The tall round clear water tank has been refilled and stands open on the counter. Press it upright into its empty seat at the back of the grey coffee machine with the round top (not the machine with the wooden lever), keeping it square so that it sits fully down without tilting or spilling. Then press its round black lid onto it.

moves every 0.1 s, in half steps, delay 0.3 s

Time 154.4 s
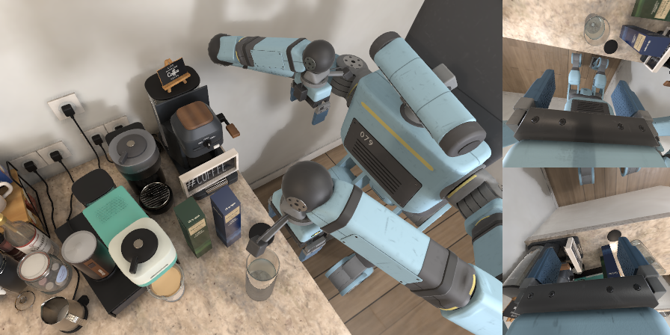C557 R542678418500600500551500414094e480677482 L522657316500600500448500586094e606641272

hold
R498502490500508498500e502492502 L503500496
R492504473503522496500e505472507 L505500491e512492498
R485504449505538493500e511450510 L511500479e525482496
R482506429504552488500e515434506 L519500468e532486491
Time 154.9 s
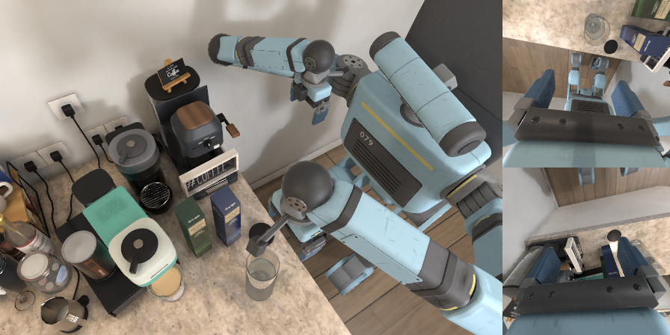C557 R542678418500600500551500414094e480677482 L522657316500600500448500586094e606641272

R478506418502562486500e513444492 L527500457e535500481
R474506413500566486500e506470475 L530500448e542502476
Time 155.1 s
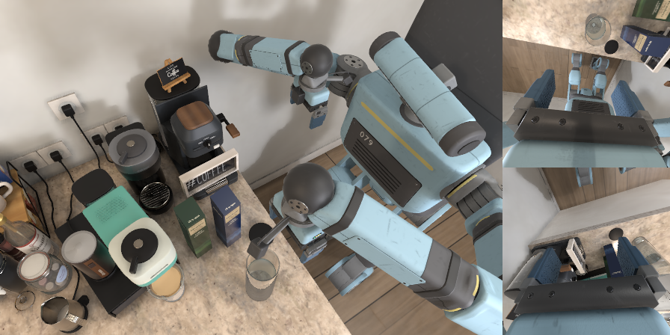C557 R541679415501600501544500410094e480675483 L522657315500600500448500586094e607641272

R475508411498564486500e499488464 L533500440e554490480
R474510413498564486500e498494461 L535500439e556492478
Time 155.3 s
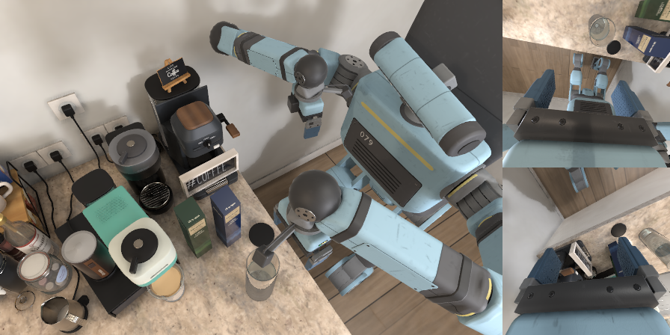C557 R538680405507600502520500402094e482667483 L525657311500600500448500586094e611639271

R476508414496566487500 L540498437e550508473
R475508411494566487500 L540500435e548514473
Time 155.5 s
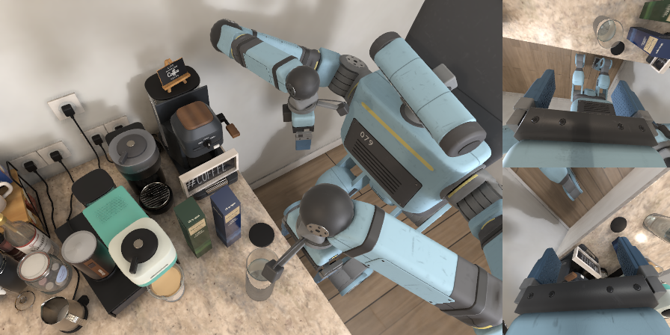C557 R536680398512599500501500400094e482664481 L528657306500600500448500586094e616639268

R473508409492564489500 L538500435
R473508409490564488500e498510459 L535500440
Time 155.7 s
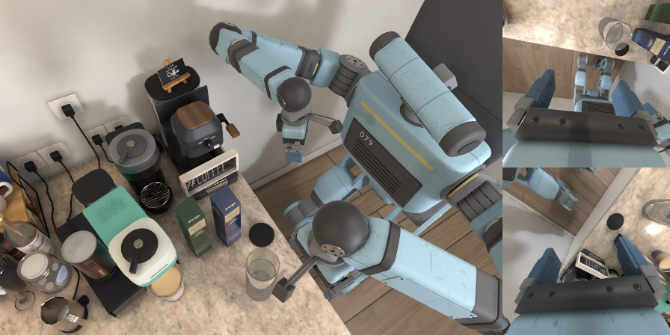C557 R533681389517598497477501403094e482663476 L531657300500600500448500586094e622638266

R473508409487566490500e498510459 L530500450e539506485
R471508411487566492500 L525500457e537490495
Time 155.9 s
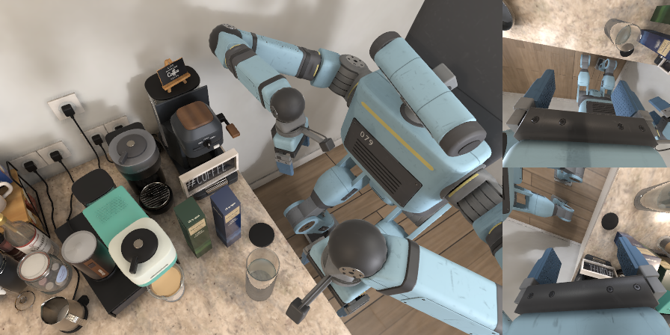C557 R530682376521597488448501415094e482662472 L537657291500600500448500586094e627640263

R471508411487566492500 L519500468e528488500
R471506411485564494500 L513498482
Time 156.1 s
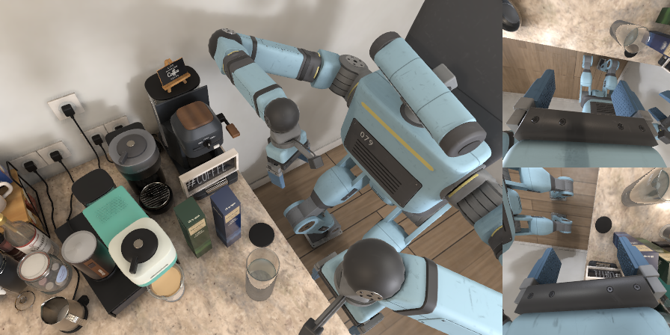C557 R527683366521596480428501430094e482663467 L541657284500600500448500586094e632642260

R469508410484564498500 L508500489
R469508410484566498500
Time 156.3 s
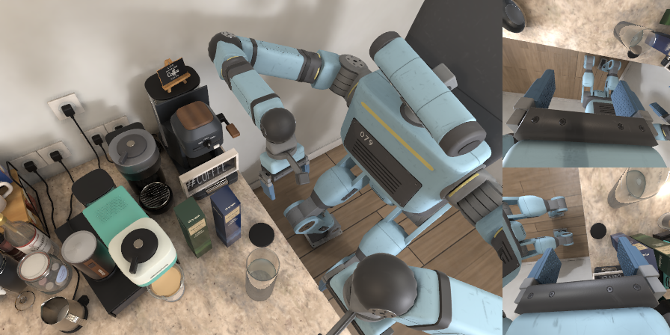C557 R524684359518594473416500445094e482663463 L543657280500600500448500586094e636641260

R469508410484566500500 L500500500
R468510414484566502500
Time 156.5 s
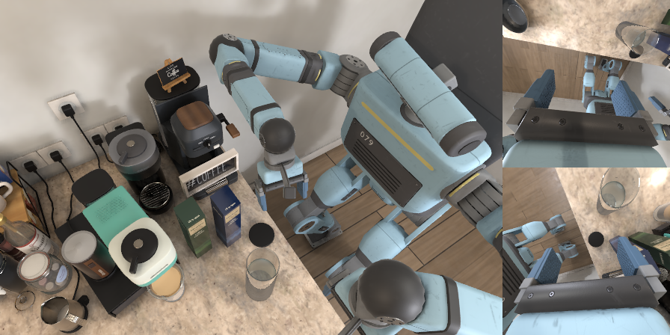C557 R520685347511592462404500473094e483661458 L545656278500600500448500586094e638641259

R469516421485566504500
R472524429485564506500
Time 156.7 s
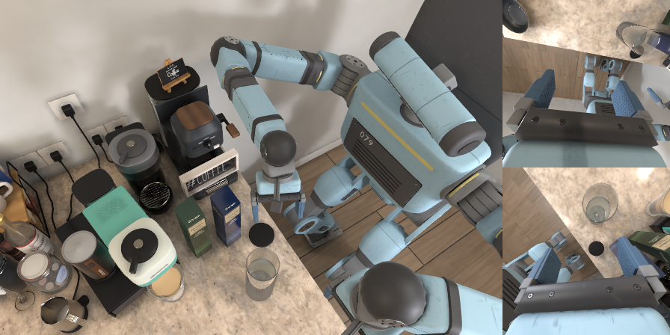C557 R517686337501590456400500498094e485659453 L545657278500600500448500586094e639641259

R477536440485564508500
R480550455487564508500e531482438
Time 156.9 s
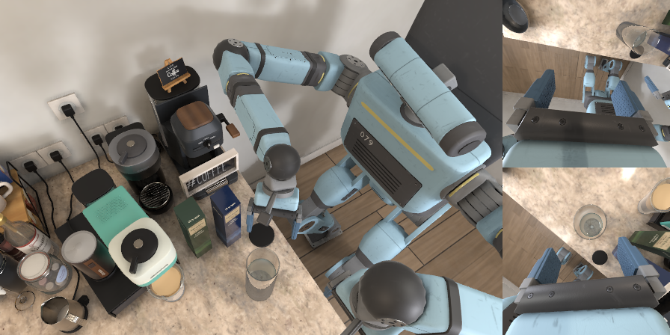C557 R514687330492588452401500517094e487657446 L545657278500600500448500586094e639641259

R486554474491554509500
R494550489493538507500
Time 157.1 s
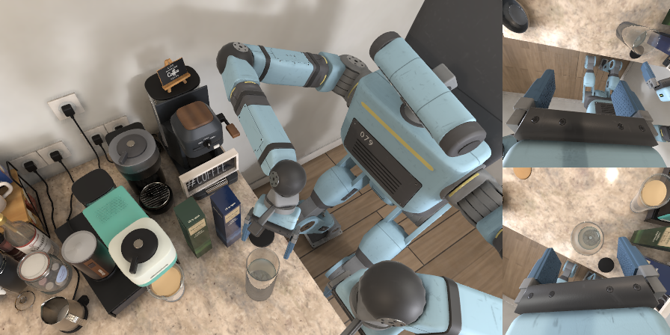C557 R511689322478585452409500541094e490654439 L545657278500600500448500586094e639641259

R498536498495522503500
R500514502498508502500
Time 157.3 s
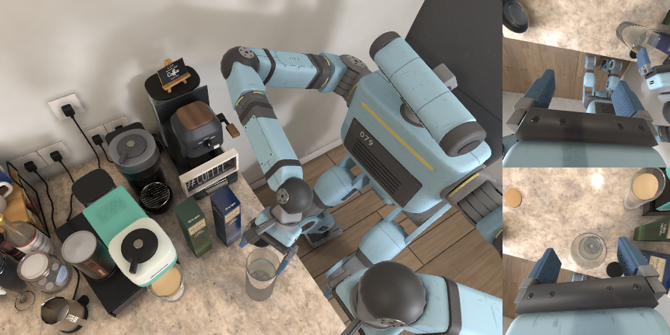C557 R508696316462581456424500565094e494652433 L545657278500600500448500586094e639641259

hold
hold
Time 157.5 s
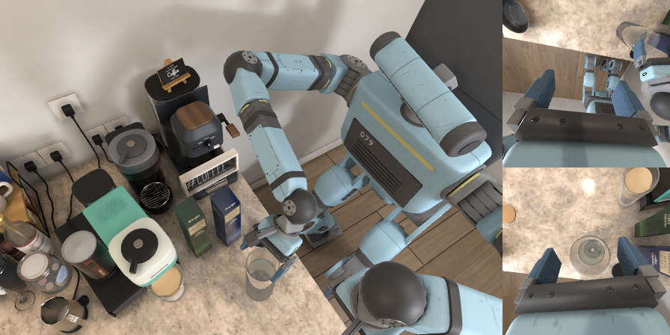C557 R507701315455579459433500574094e496652428 L545657278500600500448500586094e639641259

R502502498
R500512498
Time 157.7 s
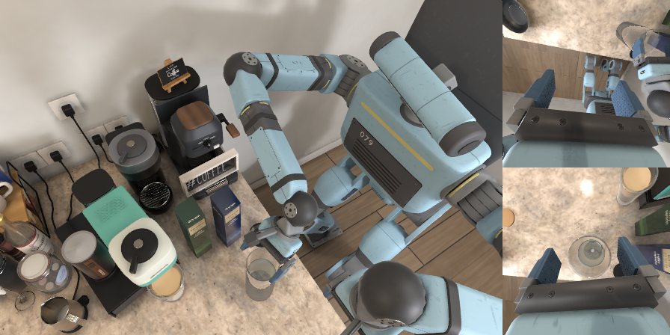C557 R507702315454579459434500575094e496653428 L545657278500600500448500586094e639641259

R498524498
R498534498
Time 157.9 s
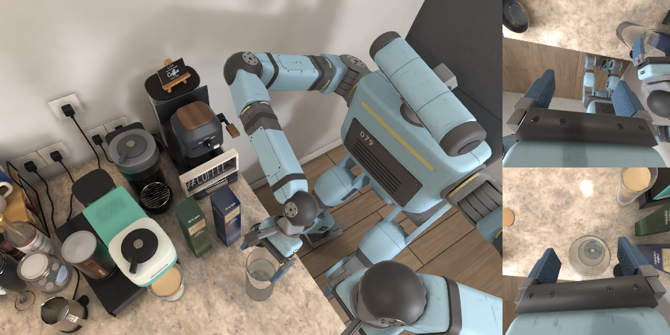C557 R507702315454579459434500575094e496653428 L545657278500600500448500586094e639641259

R500540498
R500542500
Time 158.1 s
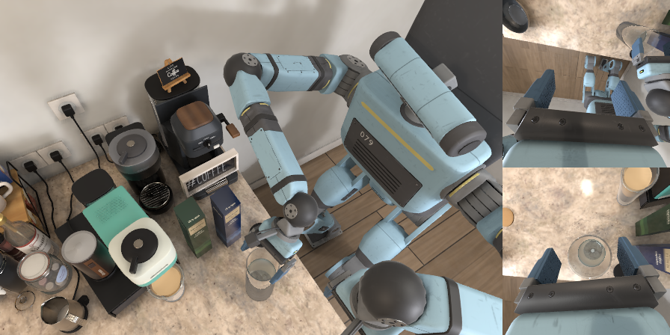C557 R507703315454579459434500575094e496653427 L545657278500600500448500586094e639641259

R500538500
R500532500
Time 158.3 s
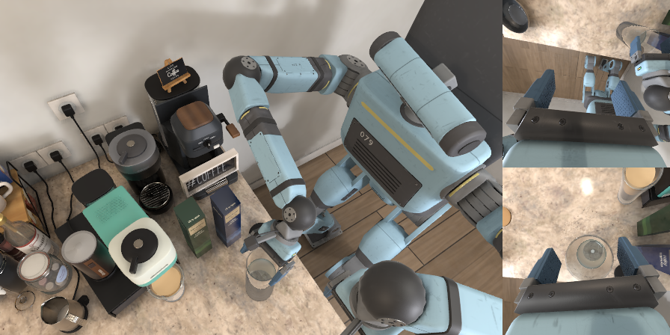C557 R507708315454579459434500575094e495655427 L545657278500600500448500586094e639641259

R500524500
R500512500
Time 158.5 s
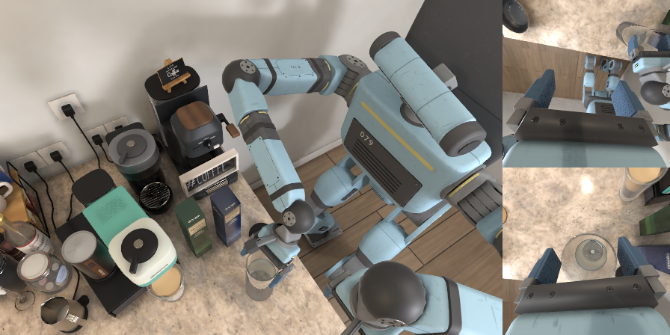C557 R507713315454579459434500575094e495657426 L545657278500600500448500586094e639641259

hold
hold
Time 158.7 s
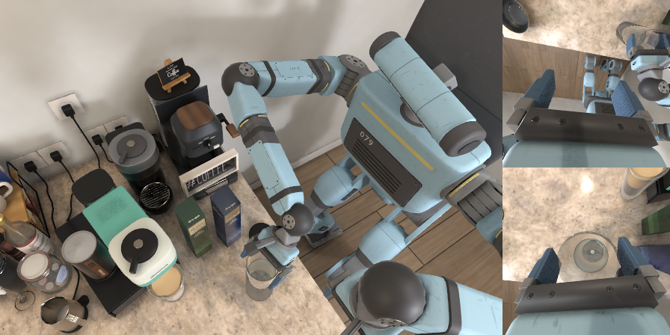C557 R507716315454579459434500575094e494659425 L545657278500600500448500586094e639641259

R500500502500500500477
hold
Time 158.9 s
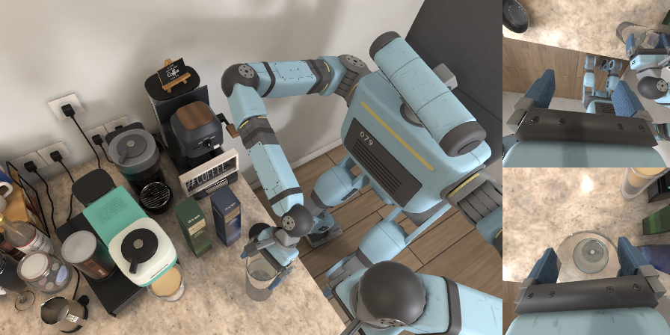C557 R507717315454579459434500575094e494660425 L545657278500600500448500586094e639641259

hold
hold
hold
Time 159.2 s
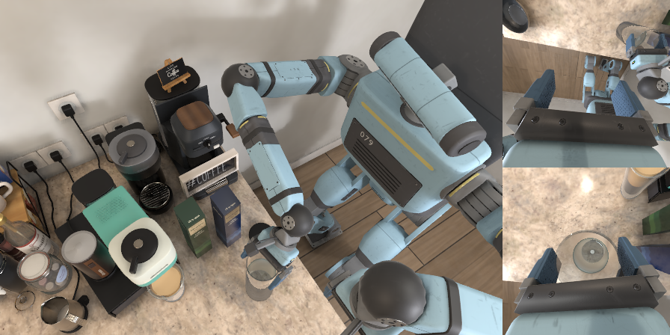C557 R507717315454579459434500575094e494660425 L545657278500600500448500586094e639641259

hold
hold
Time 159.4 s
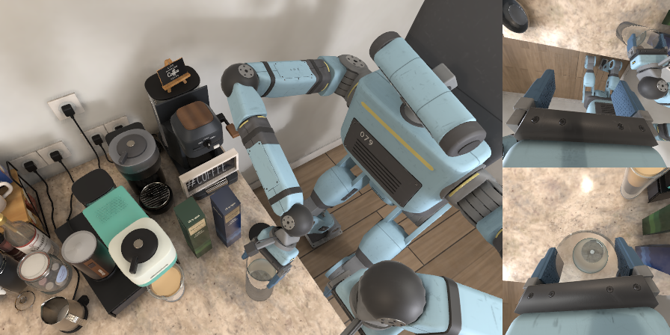C557 R507717315454579459434500575086e494660425 L545657278500600500448500586094e639641259

hold
R500498498e505490497 L500498500
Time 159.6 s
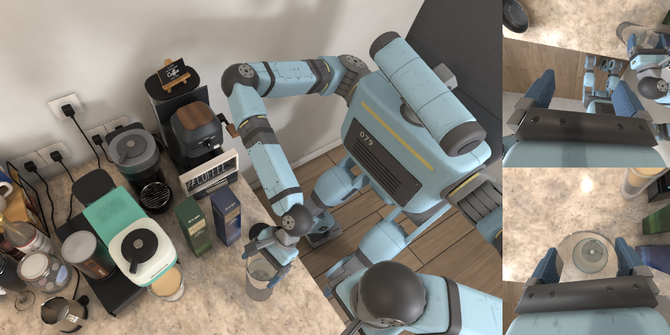C557 R507717315454579459434500575086e494660425 L545657278500600500448500586094e639641259

R500490498e505484497 L500490500e500490500
R500478500e502478498 L500480500e500480500
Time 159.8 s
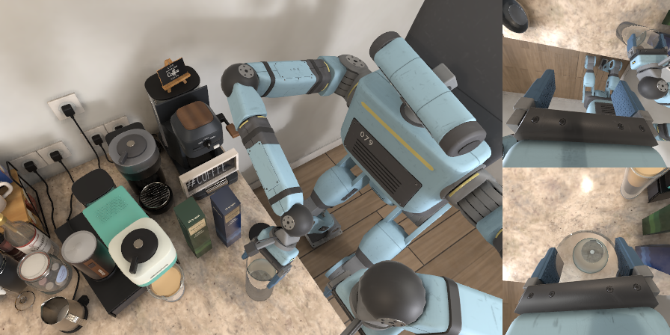C557 R507717315454579459434500575086e494660425 L545657278500600500448500586094e639641259

R500464500e500468500 L500470500e500470500
R502452502e500458500 L504460503e500462500
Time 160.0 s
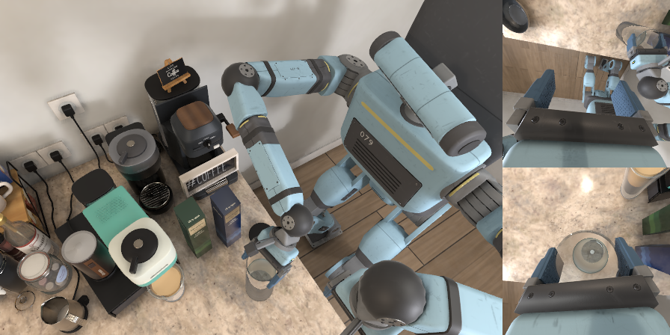C557 R507717315454579459434500575086e494659425 L545656278500600500448500586094e639641259

R505440505e502450502 L504450503e500456502
R505436505e501450504 L502448502e498456502
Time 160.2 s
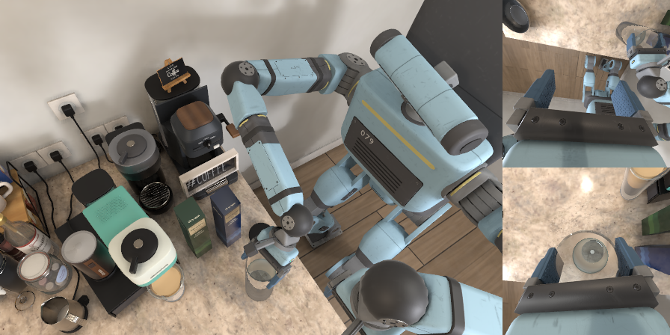C557 R507716314454579460434500575086e494657425 L545654277500600500448500586094e639638259

R502442502e502452502 L502452502e498456502
R500452500e500456500 L500458500e500458500
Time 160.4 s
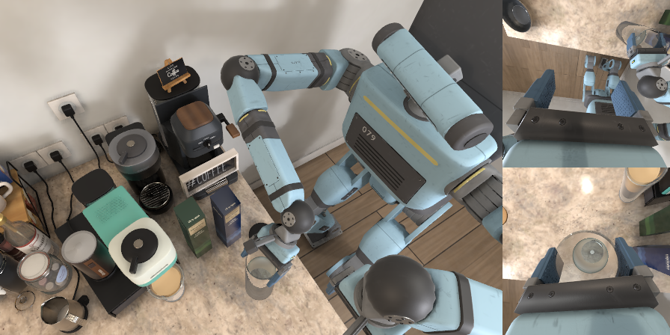C557 R507711314454579459434500575086e494653425 L545650278500600500448500586094e639634259

R502456500e500458500 L500458500e500458500
R502454502e500456500 L502458500e500460500
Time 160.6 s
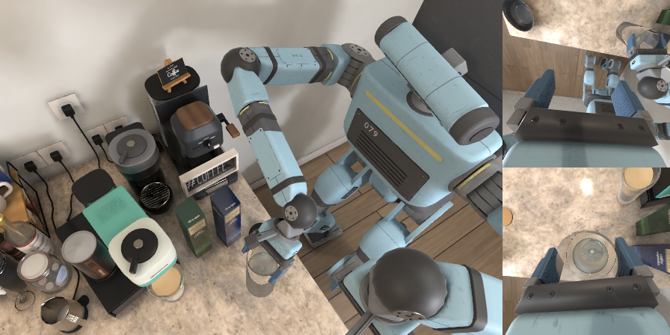C557 R507703315454579460434500575086e495647425 L545643278500600500448500586094e638629260

R502456502e500458500 L504460501e500462498
R502454502e500458500 L502460502e500460500
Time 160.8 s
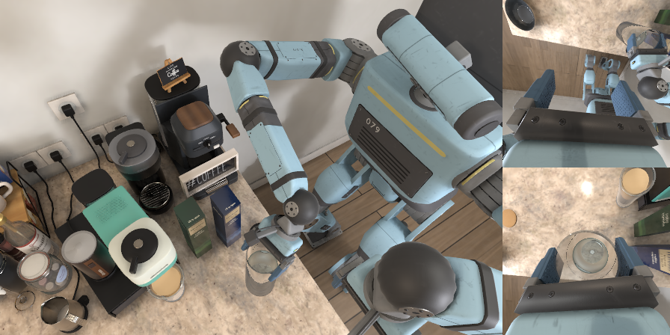C557 R507698315454579459434500575086e495643425 L545638278500600500448500586094e638624260

R504454503e502456500 L502458502e500458502
R502454502e502458500 L502460502e500462500
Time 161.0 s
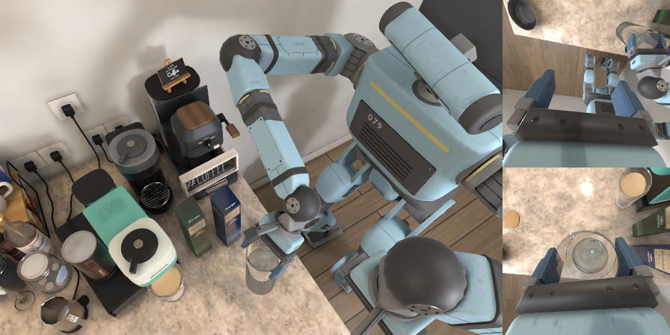C557 R507694315454579459434500575086e495638425 L545633278500600500448500586094e638620260

R502458502e500462500 L502464500e500464498
R502456500e500460500 L502462500e500460500
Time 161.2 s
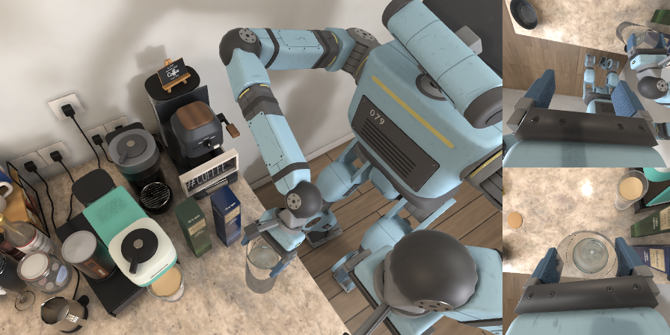C557 R507689315454579459434500575086e495634425 L545629278500600500448500586094e638615260

R504456501e500458500 L502460500e500460500
R504452503e502456500 L502456502e500458500
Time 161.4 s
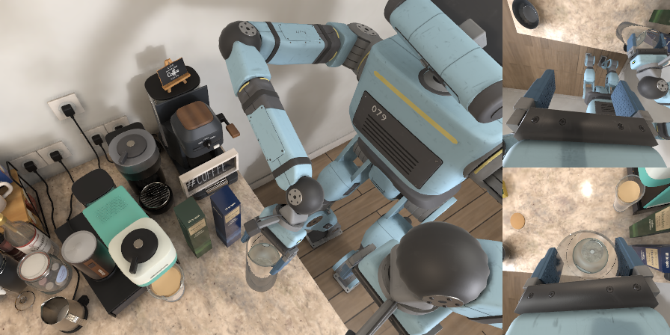C557 R507685315454579459434500575086e495629425 L545625278500600500448500586094e638611260

R502454502e500456500 L502458502e500460500
R502452502e500456500 L502458502e500460500
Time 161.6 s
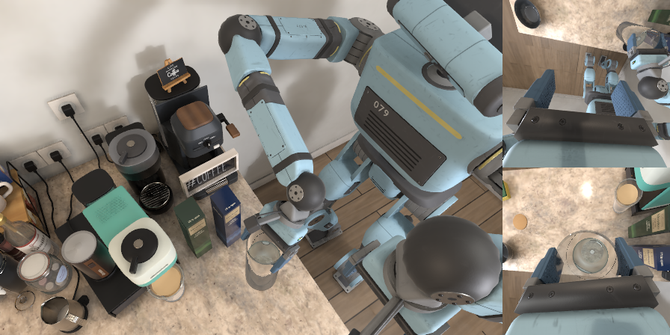C557 R507681315454579459434500575086e495625425 L545620277500600500448500586094e638607260

R502454502e500456500 L502458502e500460500
R502454502e500458500 L502460500e500460500
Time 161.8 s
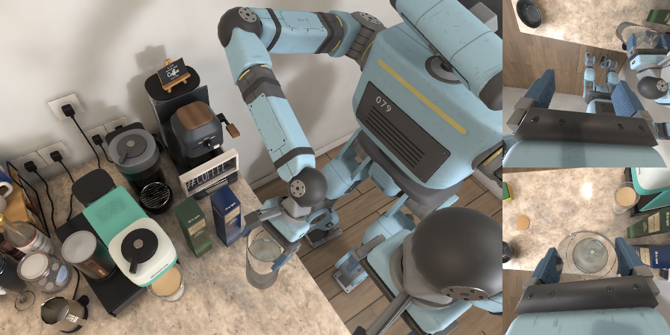C557 R507676315454579459434500575086e495620425 L545616278500600500448500586094e638602260

R502458502e500460500 L502462500e500460500
R504464503e500462498 L502468502e502462498
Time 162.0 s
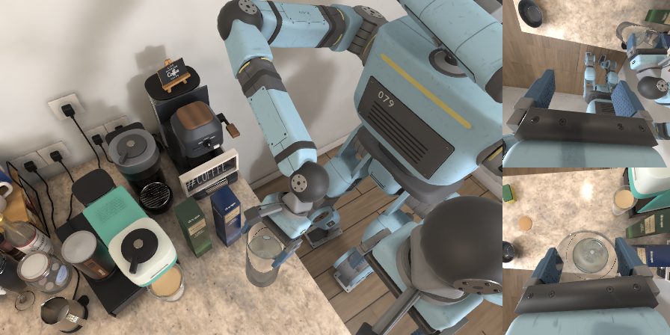C557 R507671315454579459434500575086e495616425 L545611278500600500448500586094e638597260

R504474503e500470498 L502478502e502472498
R504484503 Le500488498
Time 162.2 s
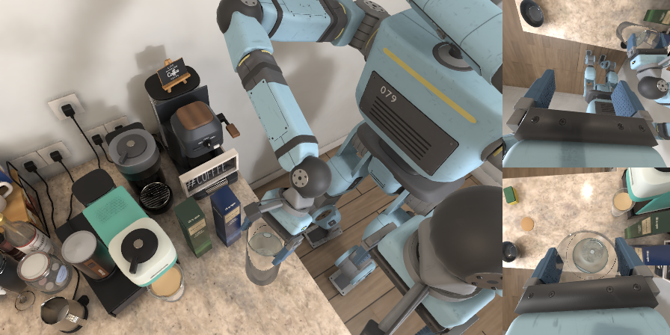C557 R507668315454579459434500575086e495611425 L545608278500600500448500586094e638593260

hold
hold
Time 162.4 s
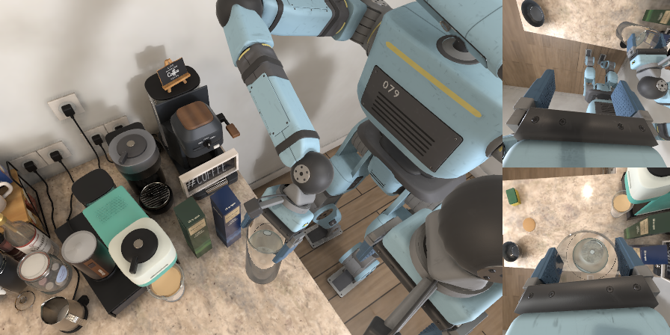C557 R507664315454579459434500575086e494607425 L545603278500600500448500586094e639589260

hold
R502492502
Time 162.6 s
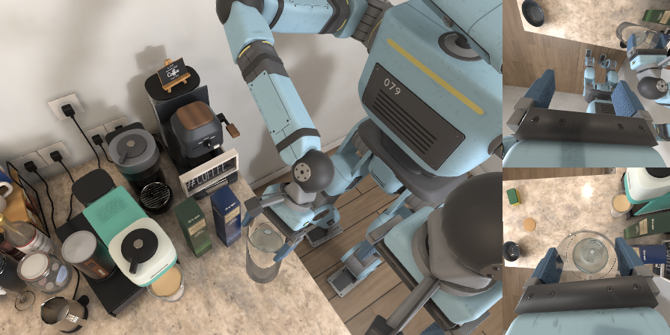C557 R507663315454579459434500575086e494605425 L545603278500600500448500586094e639587259

hold
R502486502e500492500 L502490502e500492500
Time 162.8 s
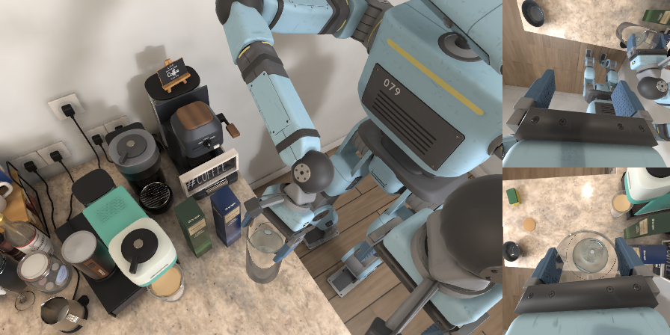C557 R507664315454579459434500575086e494605425 L545603277500600500448500586094e639587259

R502472502e500476500 L502476500e500478500
R502456502e502460500 L502462502e500464500
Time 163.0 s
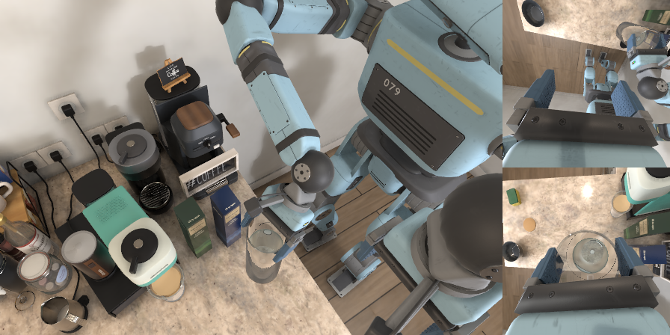C557 R507663315454579459434500575086e494605425 L545603278500600500448500586094e639587259

R504450503e502456500 L504454503e500458502
R506450503e500458500 L504454503e500460502
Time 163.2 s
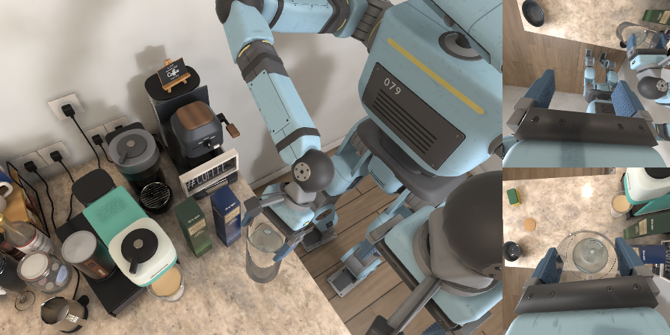C557 R507662315454579460434500575086e494605425 L545602277500600500448500586094e639586259

R504462503e500464500 L502466502e500464498
R502480502
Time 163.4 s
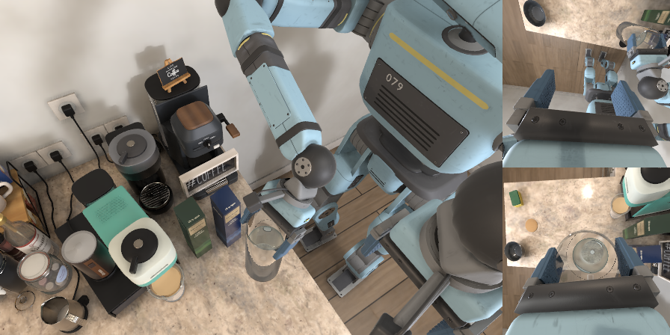C557 R507659315454579460434500575086e494601425 L544598277500600500448500586094e639583259

hold
hold
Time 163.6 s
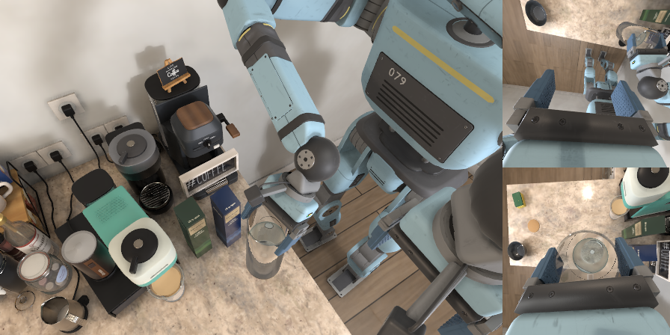C557 R507653315454579459434500575086e495596425 L545592278500600500448500586094e638578260

hold
hold
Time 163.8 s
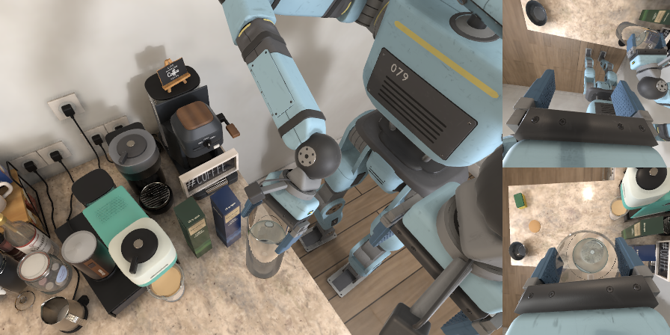C557 R507652315454579459434500575086e494594425 L545592278500600500448500586094e639575259

R503478505500506500500
R499464504500512500500 L504496503
